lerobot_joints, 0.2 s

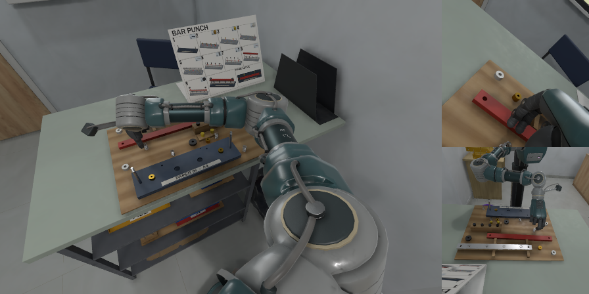R joints 64 50 -68 103 38 -80 71, 609 -209 863, 4 1 -100, 94 -34 3, 31, tips 15 23 124, 24 70 126, 7 70 125, -10 41 65, -22 40 58. Torso joints 631. Base. Camera 105 -62 1349, 43 -48 -76, -75 -67 0
{"j1.pos": 63.7, "j2.pos": 50.0, "j3.pos": -68.1, "j4.pos": 102.9, "j5.pos": 37.7, "j6.pos": -80.0, "j7.pos": 71.2, "grip.pos": 33, "thumb_x.pos": 15.0, "thumb_y.pos": 23.3, "thumb_z.pos": 123.9, "index_x.pos": 23.7, "index_y.pos": 69.9, "index_z.pos": 125.6, "middle_x.pos": 6.6, "middle_y.pos": 69.6, "middle_z.pos": 125.1, "ring_x.pos": -9.6, "ring_y.pos": 41.1, "ring_z.pos": 65.3, "little_x.pos": -21.6, "little_y.pos": 39.9, "little_z.pos": 58.4, "t1.pos": 630.9, "forward.pos": 0.0, "left.pos": 0.0, "turn_left.pos": 0.0}

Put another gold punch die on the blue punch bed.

{"j1.pos": 65.7, "j2.pos": 45.4, "j3.pos": -67.4, "j4.pos": 89.4, "j5.pos": 39.7, "j6.pos": -75.5, "j7.pos": 63.4, "grip.pos": 33, "thumb_x.pos": 14.9, "thumb_y.pos": 23.4, "thumb_z.pos": 123.9, "index_x.pos": 23.6, "index_y.pos": 69.9, "index_z.pos": 125.6, "middle_x.pos": 6.7, "middle_y.pos": 69.6, "middle_z.pos": 125.2, "ring_x.pos": -9.6, "ring_y.pos": 40.1, "ring_z.pos": 65.7, "little_x.pos": -21.6, "little_y.pos": 38.9, "little_z.pos": 59.4, "t1.pos": 630.8, "forward.pos": 0.0, "left.pos": 0.0, "turn_left.pos": 0.0}
